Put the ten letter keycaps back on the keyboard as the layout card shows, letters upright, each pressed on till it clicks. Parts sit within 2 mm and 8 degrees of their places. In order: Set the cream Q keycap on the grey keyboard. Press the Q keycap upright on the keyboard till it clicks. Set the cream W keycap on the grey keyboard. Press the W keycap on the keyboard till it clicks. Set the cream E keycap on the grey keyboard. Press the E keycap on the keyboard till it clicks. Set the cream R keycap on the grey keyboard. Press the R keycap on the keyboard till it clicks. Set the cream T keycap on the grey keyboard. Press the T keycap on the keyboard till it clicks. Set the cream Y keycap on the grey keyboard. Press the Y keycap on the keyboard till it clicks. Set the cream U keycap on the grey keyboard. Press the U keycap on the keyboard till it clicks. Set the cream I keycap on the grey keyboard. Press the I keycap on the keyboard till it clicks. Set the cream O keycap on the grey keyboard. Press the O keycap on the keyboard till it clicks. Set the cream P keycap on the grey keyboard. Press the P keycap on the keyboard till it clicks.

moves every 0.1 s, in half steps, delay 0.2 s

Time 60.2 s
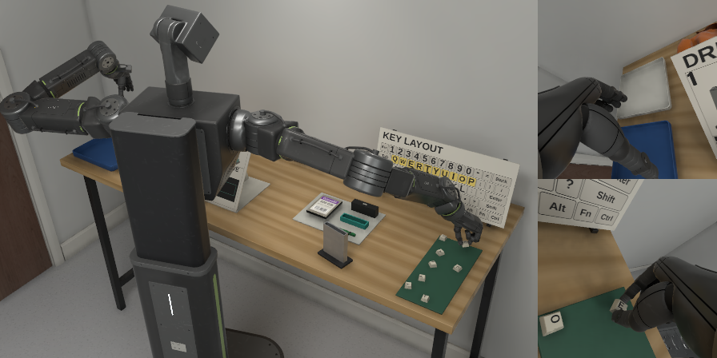C533 R624764570500600500600500497005t513527605i513550606m505537560r492534554l482533548e547682533 L372704705500600500487500401081t513510603i518411604m503410605r489410602l476412586e314683635

R485480512500496500500
R469462525500494500500i501496499r500500499e483494479
R445454543500490500500e473488468
R423456559500488500500e471492467
R403468578500484500500e474494474
R389476592502480501500e482498481
R381486601501478503500e491502492
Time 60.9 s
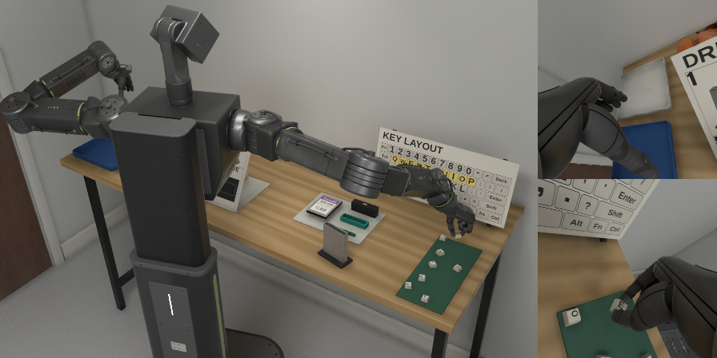C533 R618759575500600500600500501004t513527605i513551606m505537560r492534553l482533548e544680530 L372704705500600500487500401081t513510603i518411604m503410605r489410602l476412586e314683635

R379490607501476503500e502508504
R377494611501476503500
R376496612502476501500
R375500614502476501500
R375504617502476501500
